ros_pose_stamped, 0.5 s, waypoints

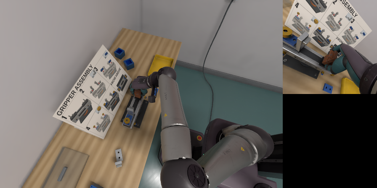R 535 -119 125, 2 0 -100, 100 -1 2, 26, tips 15 26 124, 24 66 126, 7 67 125, -10 42 57, -22 41 51. Camera 418 182 764, 14 -43 -89, -95 -32 0
pose: {position: {x: 0.5350, y: -0.1192, z: 0.1254}, orientation: {x: 0.711, y: 0.703, z: 0.009, w: 0.008}}
gripper: {position: 0.0257}
thumb: {thumb_x: 0.0147, thumb_y: 0.0260, thumb_z: 0.1243}
index: {index_x: 0.0240, index_y: 0.0664, index_z: 0.1256}
middle: {middle_x: 0.0067, middle_y: 0.0669, middle_z: 0.1249}
ring: {ring_x: -0.0096, ring_y: 0.0417, ring_z: 0.0566}
little: {little_x: -0.0216, little_y: 0.0412, little_z: 0.0514}

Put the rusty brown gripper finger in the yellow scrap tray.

pose: {position: {x: 0.5354, y: -0.1189, z: 0.1569}, orientation: {x: 0.711, y: 0.704, z: 0.009, w: 0.008}}
gripper: {position: 0.0106}
thumb: {thumb_x: 0.0197, thumb_y: 0.0640, thumb_z: 0.1073}
index: {index_x: 0.0211, index_y: 0.0457, index_z: 0.1184}
middle: {middle_x: 0.0049, middle_y: 0.0490, middle_z: 0.1169}
ring: {ring_x: -0.0106, ring_y: 0.0429, ring_z: 0.0555}
little: {little_x: -0.0211, little_y: 0.0407, little_z: 0.0518}
